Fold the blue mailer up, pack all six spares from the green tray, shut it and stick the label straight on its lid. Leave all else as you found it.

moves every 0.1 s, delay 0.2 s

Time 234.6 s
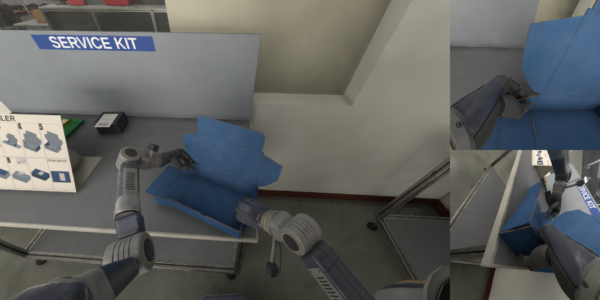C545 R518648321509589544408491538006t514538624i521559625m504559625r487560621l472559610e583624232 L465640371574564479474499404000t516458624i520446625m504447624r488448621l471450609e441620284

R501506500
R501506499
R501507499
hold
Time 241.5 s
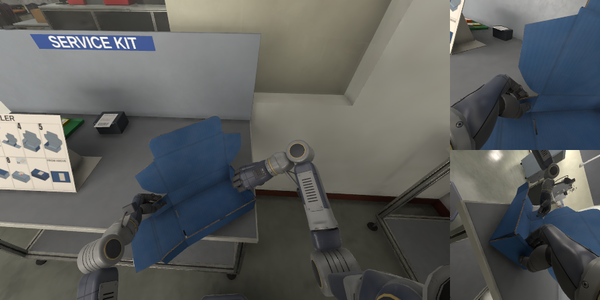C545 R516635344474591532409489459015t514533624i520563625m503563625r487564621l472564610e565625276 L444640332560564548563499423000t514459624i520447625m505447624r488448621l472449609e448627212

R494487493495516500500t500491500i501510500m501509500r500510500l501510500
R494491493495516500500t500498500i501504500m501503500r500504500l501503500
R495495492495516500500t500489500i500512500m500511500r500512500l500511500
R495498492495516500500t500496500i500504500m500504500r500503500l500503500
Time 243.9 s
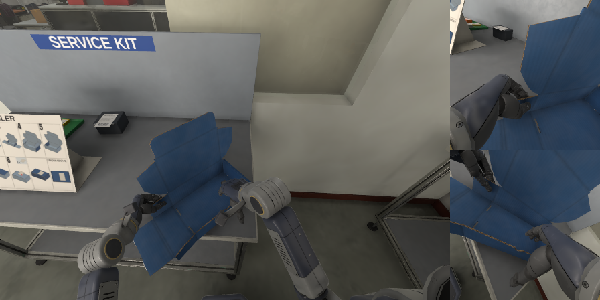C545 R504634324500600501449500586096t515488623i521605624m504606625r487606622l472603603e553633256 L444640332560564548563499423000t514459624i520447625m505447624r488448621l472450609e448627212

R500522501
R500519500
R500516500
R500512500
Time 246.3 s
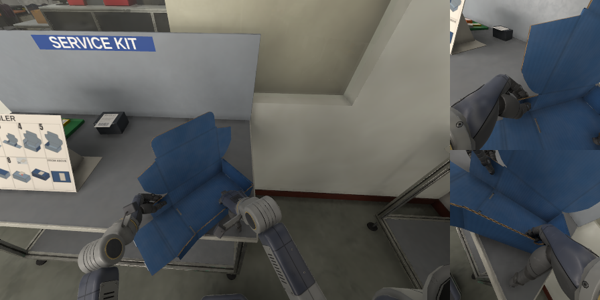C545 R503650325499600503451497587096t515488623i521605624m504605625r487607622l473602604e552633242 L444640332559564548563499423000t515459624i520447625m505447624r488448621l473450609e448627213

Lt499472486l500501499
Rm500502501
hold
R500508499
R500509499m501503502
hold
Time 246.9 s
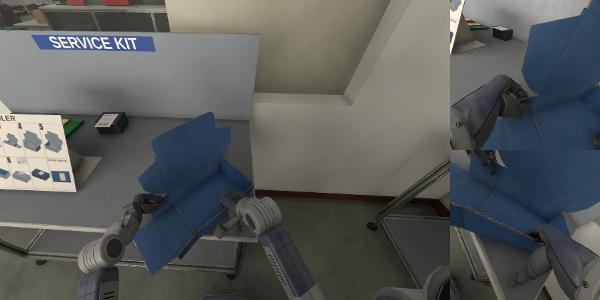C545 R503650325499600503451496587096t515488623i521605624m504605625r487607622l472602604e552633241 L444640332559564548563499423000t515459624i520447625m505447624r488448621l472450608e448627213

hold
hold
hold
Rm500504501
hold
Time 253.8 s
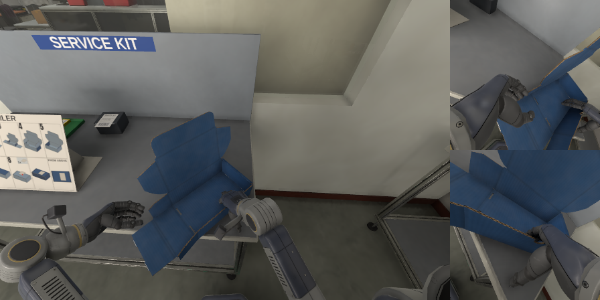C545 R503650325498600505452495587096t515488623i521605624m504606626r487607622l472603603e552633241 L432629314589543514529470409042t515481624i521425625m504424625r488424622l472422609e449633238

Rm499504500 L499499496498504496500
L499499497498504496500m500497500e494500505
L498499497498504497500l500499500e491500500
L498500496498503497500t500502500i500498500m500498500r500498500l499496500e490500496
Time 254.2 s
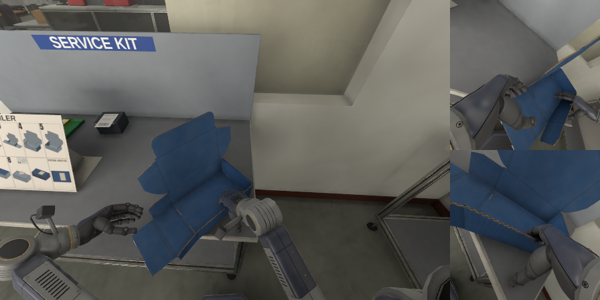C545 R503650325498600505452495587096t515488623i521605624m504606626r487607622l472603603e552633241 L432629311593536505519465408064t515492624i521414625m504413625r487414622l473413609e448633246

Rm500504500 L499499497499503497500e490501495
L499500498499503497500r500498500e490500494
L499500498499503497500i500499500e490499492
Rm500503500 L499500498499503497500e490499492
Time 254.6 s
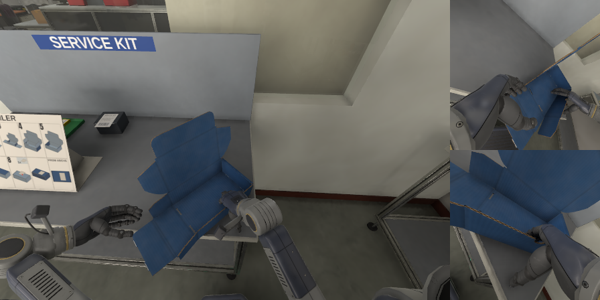C545 R503650325498600504451495587096t515488623i521605624m504607625r487607622l472603603e552633241 L431628309595531500512462408067t515494624i521412625m504412625r487412622l472409609e444633245

L499500497499502498500e490500493
L499500497498502498500t500501500i500499500m500499500r500499500l500499500e490500492
L498500497498503496500e488499492
L498500496498505495500e486498492
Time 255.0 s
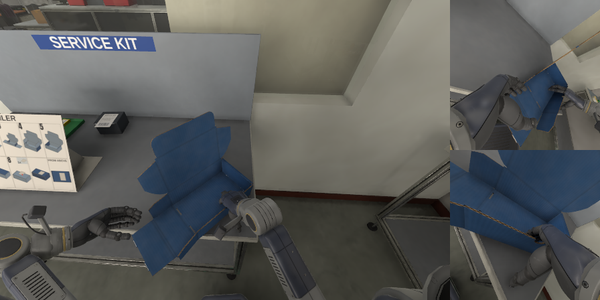C545 R503650325499600504452496587096t515488623i521605624m504607625r487607622l472603603e552633241 L431627307596527496507460408068t515495624i521412625m504411625r487411622l472409609e439633242

Rm500503501 L499500497e490498494
L499501499499501499500
hold
Rt499499500 L501500501
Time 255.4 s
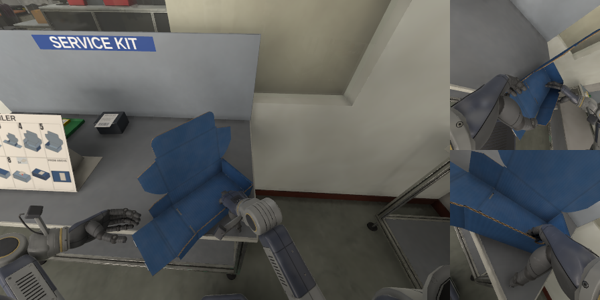C545 R503650325499600504452496587096t515488623i521605624m504607625r487607622l472603603e553633241 L430627305597522490501458409069t515495624i521411625m504411625r487410622l472409609e434633239

hold
Lt501500500i500499500
Rt500500499m500503502 Lt519490501i501490498m500495501r500499500
Lt546466493i503472491m500478500r499489499l499496499
Lt554441476i504458481m500456492r498469493l495489495
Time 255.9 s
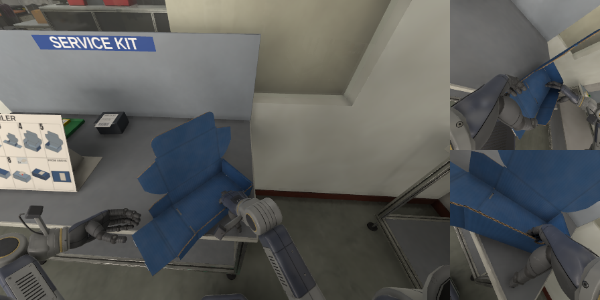C545 R503650325499600504452496587096t515487623i521605624m504606625r487607622l472603603e552633241 L430627305597522490500458409070t516495625i521410625m504411625r487410622l472409609e434633239

Rt500500501 Lt533426459i505460477m501449481r497460487l491478487
Lt495431456i503479486m501462479r497465483l490475481
Lt481458472i502491492m500481485r497476483l493483485
Li501495494m500492492r498487489l497492491
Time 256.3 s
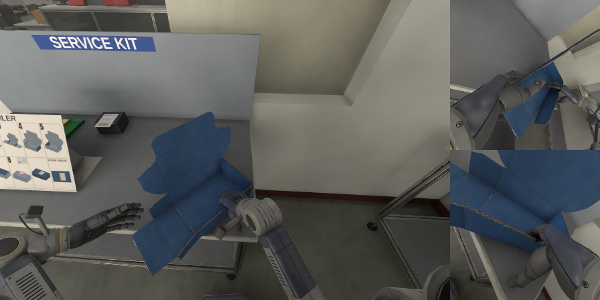C545 R503650325498600504452495587096t515487622i521605624m504606626r487607622l472603603e552633241 L430627305597522490500458409050t577426593i526364605m504359614r485374613l466392600e434633239

Lt492495498r499493493
Rm500504500
Li500499499l499497496
hold
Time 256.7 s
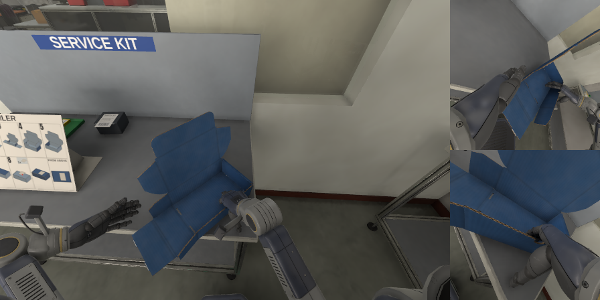C545 R503650325498600505452495587096t515488623i521605624m504606626r487607622l472603603e552633241 L430627305597522490500458409030t557397575i527357597m504346602r482356598l461382591e434633239

Lt501500500
Ll499497496
Lt499500500
hold
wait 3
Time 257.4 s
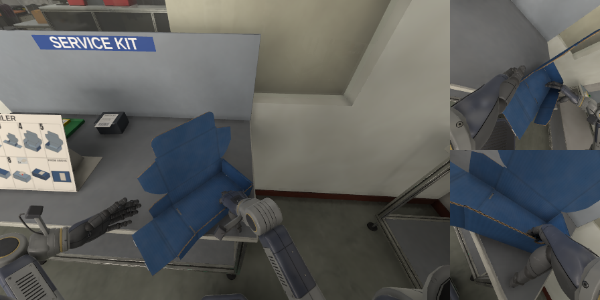C545 R503650325499600504452496587096t515488623i521605624m504607625r487607622l472603603e552633241 L430627305597522490500458409029t555396574i527357597m504346602r482355597l461381590e434633239

hold
hold
hold
Rt501500500
hold
Rm500503501
hold
hold
Rt499500500
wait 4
Rm500503500
hold
hold
hold
Rt501500500
Rm500503501
hold
Rm500503502
hold
Rt500501500
hold
hold
Rt500499500
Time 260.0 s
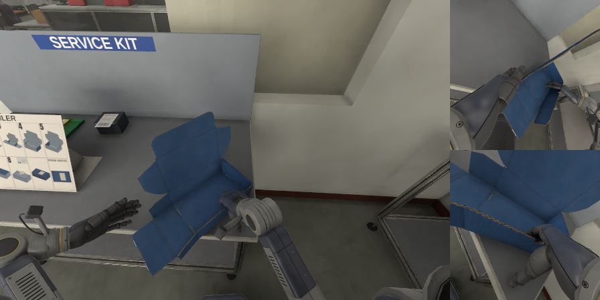C545 R503650325498600504452495587096t515488623i521605624m504606626r487607622l472603603e552633241 L430627305597522490500458409030t555396574i527357597m504346602r482355597l461380589e434633239

Ll500498497
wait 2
Rm500503500 L505501503500499500500
L511502505500498500500
L517503506501498500500
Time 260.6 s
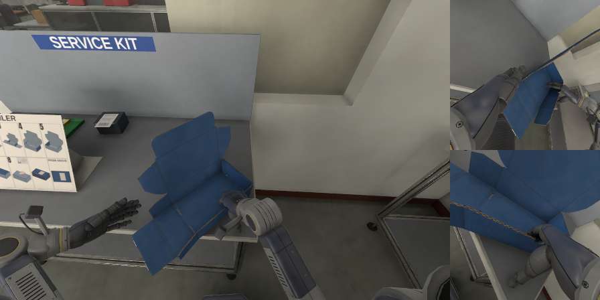C545 R503650325498600504452495587096t515487623i521605624m504606626r487607622l472603603e552633241 L430627305597522490500458409030t555396574i527357597m504346602r482355597l461380589e434633239

L520504507501497500500
Rt500501500 L522504505501496500500
L523503500500495500500
L523501492500493500500
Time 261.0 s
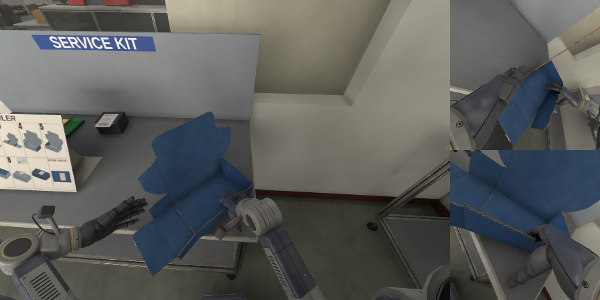C545 R503650325499600504452496587096t515487623i521605624m504606625r487607622l472603603e552633241 L436628307597522494504459409030t555396574i527357597m504346602r482355597l461380589e442633239

L522500486500493500500e547493501
Rm501503501 L521500486500494500500e540491495
L522500488500497500500e534490493
L523500492e528490491
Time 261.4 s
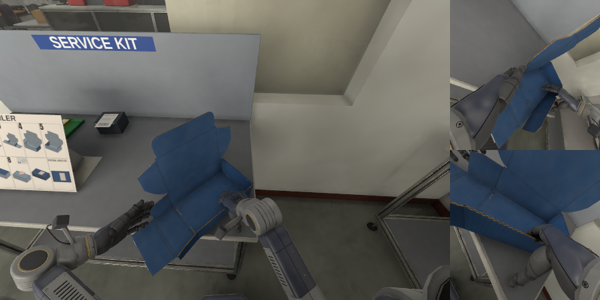C545 R503650325499600504452496587096t515488623i521605624m504607625r487607622l472603603e552633241 L446629305597522504513459410030t555396574i527357597m504346602r483355597l461380589e461632240

Rm500503501 L525500496499501500500e521491487
L525500502499504500500i499501501e509495485
L523500509500508500500e495500486
Rm500502501 L518499517500510500500i498501502e479507493
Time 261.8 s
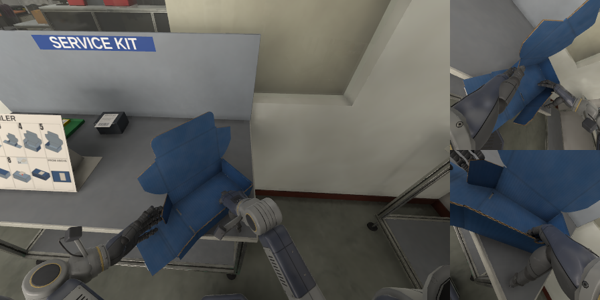C545 R503650325499600504452496587096t515488623i521605624m504607625r487607622l472603603e552633241 L456629301597522507516459410030t555396574i528356596m504346601r483355597l461380589e475627236

L512498523500510500500i499501502
L507499524499509499500
L503501523499508499500i501500500
L500502520500506500500
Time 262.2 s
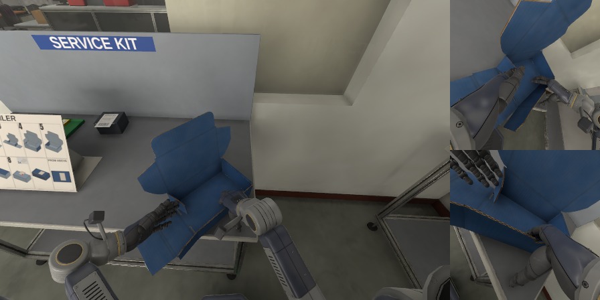C545 R503650325499600504452496587096t515488623i521605624m504607625r487607622l472603603e552633241 L465628306597523494504459409030t555396574i526356597m503346601r483355597l461380589e467629233

L499501515m501500500
L499501508500501500500i500500499m501500500
hold
hold
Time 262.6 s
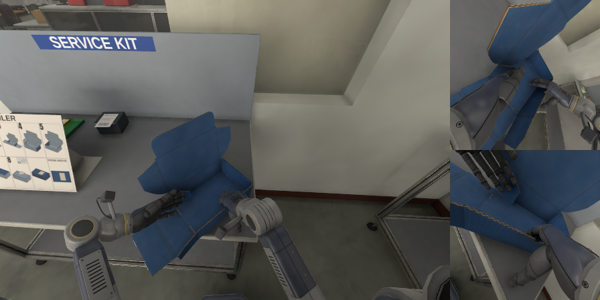C545 R503650325499600504452496587096t515488623i521605624m504607625r487607622l472603603e552633241 L465628314596522485495459409030t555396574i527356597m504347602r483355597l461380589e454633236

Rm500502502 L500500501m501500499
hold
hold
Rm499502501
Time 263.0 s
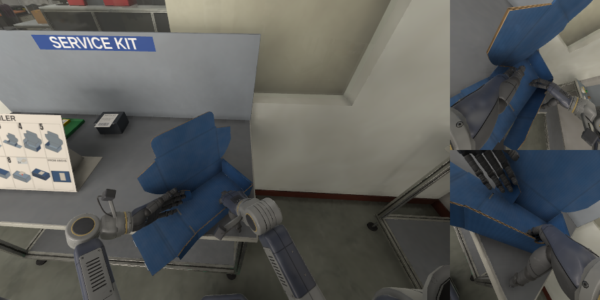C545 R503650325498600504452496587096t515488623i521605624m504607625r487607622l472603603e552633241 L465629314596522484495458409029t555396574i527357596m504347603r483355597l461380588e453633236

hold
L499501502l499498497
L499501503m500498499
Rm500502500 L500501503
Lm500499499
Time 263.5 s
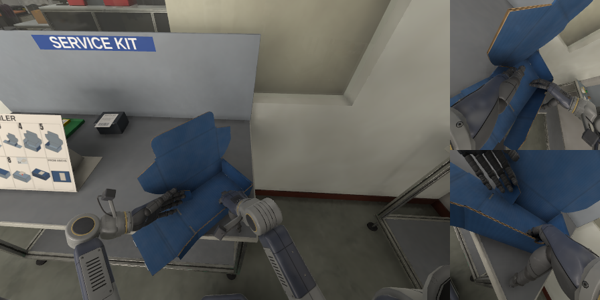C545 R503650325498600505451495587096t515488623i521605624m504606626r487607622l472603603e552633241 L465629315596522484495458409029t555396574i527357596m505348603r483355597l461379588e453633237

hold
hold
Lm500499498
hold
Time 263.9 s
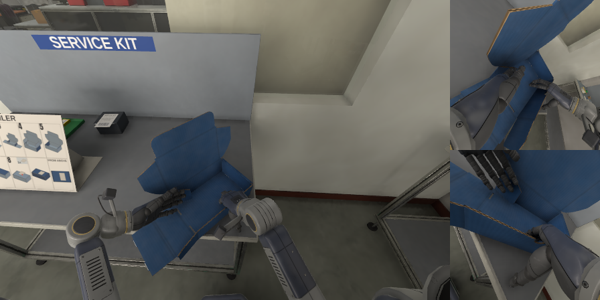C545 R503650325498600504451496587096t515488623i521605624m504607625r487607622l472603603e552633241 L465629315596522484495459409029t555396574i527357596m505347602r483355597l461380589e452633237

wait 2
Rt499500500
Lm499498499
hold
Rt500500499 Lm499499500
Lm500501501
Rt500499500 Lm500502502
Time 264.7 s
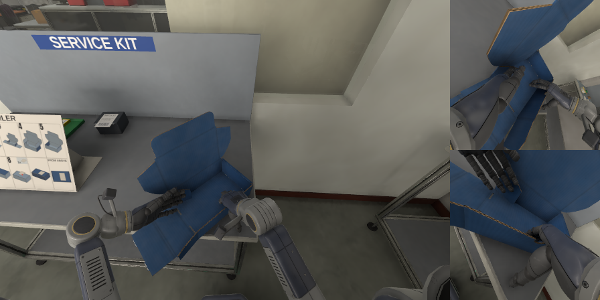C545 R503650325498600504451496587096t515488623i521605624m504607625r487607622l472603603e552633241 L465629315596522484495459409030t555396574i527357596m504346602r483355597l461380588e452633237

Rt500499501 Lm500501500
Lm500499499
Li500501501m500498497
Li500500501
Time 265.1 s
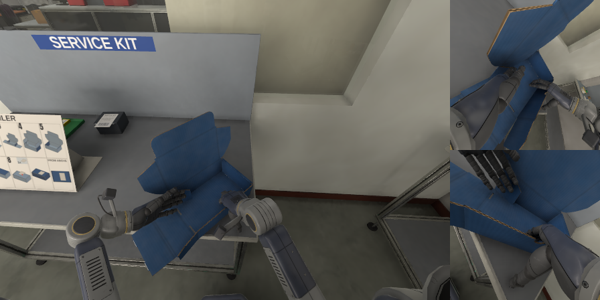C545 R503650325498600504451496587096t515487623i521605624m504607625r487607622l472603603e552633241 L465629315596522484495459409029t555396574i527357596m504348604r483355597l461380588e452633237

Lm501498498
hold
Rm500501502
Li500500499m500498498
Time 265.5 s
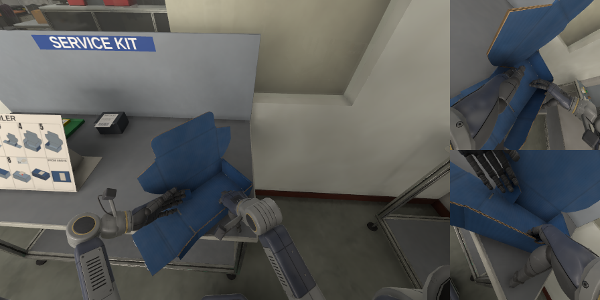C545 R503650325498600504451495587096t515487623i521605624m504607625r487607622l472603603e552633241 L465629315596522484495459409029t555396574i527356597m504347602r483355597l461379588e452633237

Lm500499499e496500497
Li500500499m500499498
hold
Lm501500499e497500498
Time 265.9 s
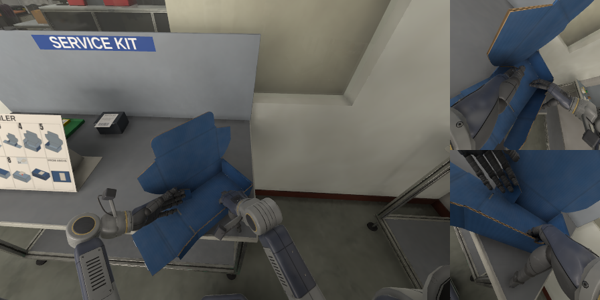C545 R503650325498600504451495587096t515487623i521605624m504606626r487607622l472603603e552633241 L465629315596522484495458409030t555396574i527357597m504346602r483355597l460379588e452633236

Rm499502501 Lm501498496
hold
Le497500498
Rm500502500 Lm500496494
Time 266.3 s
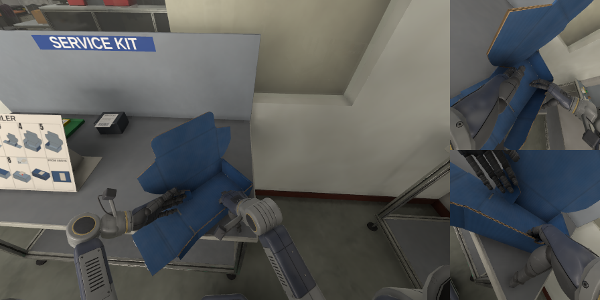C545 R503650325498600505451495587096t515488623i521605624m504606626r487607622l472603603e552633241 L465629315596522484495459409028t555396574i527357597m505349605r483355597l460379588e451633235

Lm500496493
Lm500496493e497500498
Lm500495491
Lm499494490
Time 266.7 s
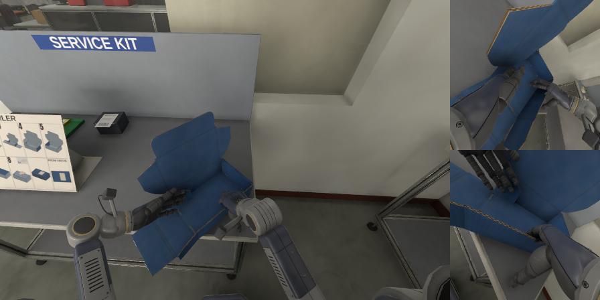C545 R503650325498600504451495587096t515488623i521605624m504607625r487607622l472603603e552633241 L465629315596522484495459409028t555396574i527357597m505348605r483355597l460379588e450633235

Lm499495490l500498497e496500497
Lm500499496
Lm500499497
Rm500501502 Lm500499499e496500497
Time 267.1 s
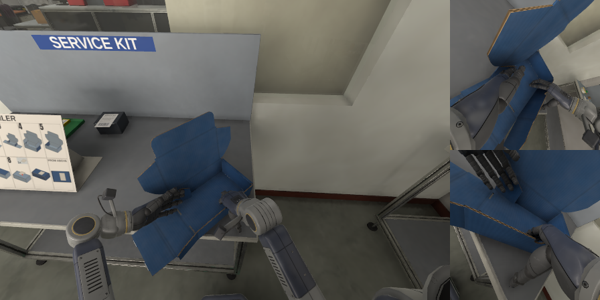C545 R503650325498600504451496587096t515487623i521605624m504607625r487607622l472603603e552633241 L465629315596522485495459409031t555396574i527357597m504344596r483355597l460379588e448633234

Rt500501500 Lm500499500
Le495500497
Lm500501502
L500500494m500500502e492498487
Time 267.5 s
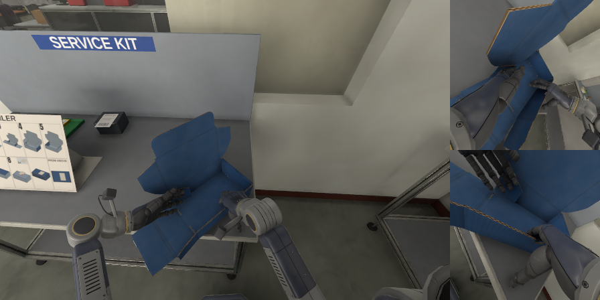C545 R503650325498600504451496587096t515488623i521605624m504607625r487607622l472603603e552633241 L465629315596522484495458409031t555396574i527357597m504343595r483355597l461379588e447633233

L500499486500499500500m501500502e488496474
Rt500499500 L499499477501499500500m501501502e487492465
Rm499502501 L496500472501499499500m501502502e489489461
L492501469501499499500m500502503e493487461
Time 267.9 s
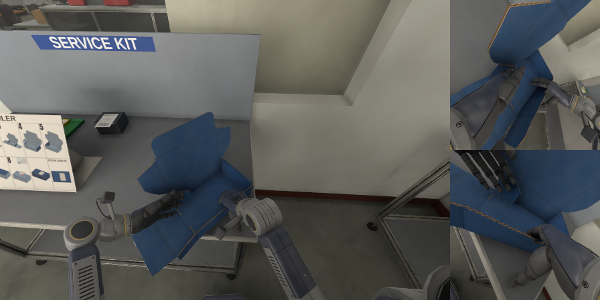C545 R503650325498600504451495587096t515488623i521605624m504606625r487607622l472603603e552633240 L465629312596522485495459409031t555396574i527357597m504344598r483355597l461379588e443632227

L488501467501499499500e497486464
L484500466501500499500e501485469
L482499467501501499500e503486474
L485500467
